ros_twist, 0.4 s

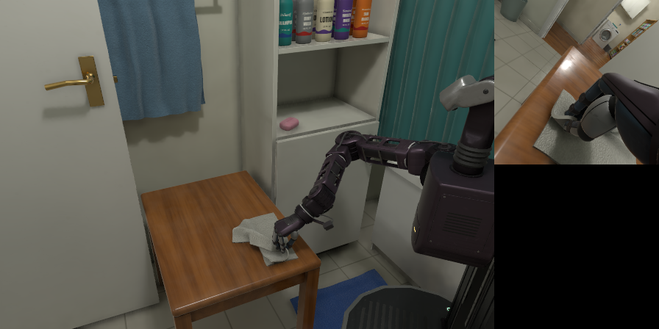R 466 38 536, 15 12 -98, 74 65 19, 2, tips 11 24 104, 19 37 104, 3 40 106, -10 38 102, -24 40 92. Camera 239 829 1299, 34 -80 -49, -92 -38 -2

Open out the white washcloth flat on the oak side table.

twist: {linear: {x: -0.002, y: -0.003, z: -0.005}, angular: {x: 0.00, y: 0.00, z: 0.00}}
gripper: {position: 0.000}
thumb: {thumb_x: 0.000, thumb_y: 0.000, thumb_z: 0.000}
index: {index_x: 0.000, index_y: 0.000, index_z: 0.000}
middle: {middle_x: 0.000, middle_y: 0.000, middle_z: 0.000}
ring: {ring_x: 0.000, ring_y: 0.000, ring_z: 0.000}
little: {little_x: 0.000, little_y: 0.000, little_z: 0.000}
